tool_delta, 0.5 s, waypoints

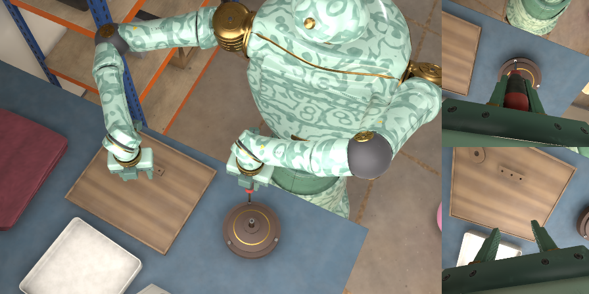R -275 1356 579, 0 100 0, 100 0 6, 58. L 27 1348 547, 0 100 -1, 93 0 -36, 29. Base. Camera 1545, -3 90 44, 100 4 0

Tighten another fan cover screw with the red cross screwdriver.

R500500500500500500500 L500500499500500464490 B500500500
